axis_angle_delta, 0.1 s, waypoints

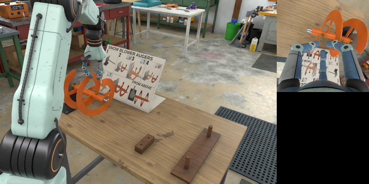R 393 321 254, 1 9 -100, 11 99 9, 24, tips 0 -20 146, 17 10 146, -17 10 146. Base. Camera -154 -451 694, 64 59 -49, 68 -73 2

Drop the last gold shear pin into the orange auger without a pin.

position: -2.8 0.1 5.0; rotation: -0.97 0.20 0.13 0.5; gripper: 9.8; thumb: 0.0 -3.8 0.0; index: 3.3 1.9 0.0; middle: -3.3 1.9 0.0
base: 0.0 0.0 0.0
